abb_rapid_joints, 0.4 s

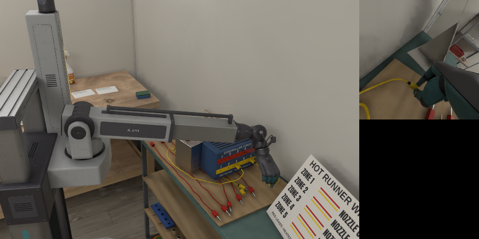R joints 1 82 246 -33 -71 80, 822 -99 899, 2 7 -100, 31 -95 -6, 0, tips 15 42 120, 16 62 122, 7 33 71, -8 29 64, -17 31 56. Torso joints 704. Base. Camera 249 -1257 1884, 13 87 -48, 99 -14 1
MoveAbsJ [1.0,82.2,245.8,-32.6,-71.1,79.7], vmax, fine, tool0;
g_MoveTo 0.0;
Set_thumb [14.9,41.6,120.0];
Set_index [15.9,62.4,122.2];
Set_middle [6.7,32.6,70.8];
Set_ring [-8.2,29.1,63.9];
Set_little [-17.1,31.5,56.2];
Set_torso [703.6];
Set_base [0.0,0.0,0.0];

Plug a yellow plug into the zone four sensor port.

MoveAbsJ [-0.1,82.3,259.1,-33.0,-80.8,94.7], vmax, fine, tool0;
Set_thumb [22.7,77.4,95.1];
Set_index [24.4,21.4,100.5];
Set_middle [6.6,32.5,70.5];
Set_ring [-8.6,29.4,62.7];
Set_little [-16.5,31.5,56.9];
Set_base [0.1,-0.1,0.0];
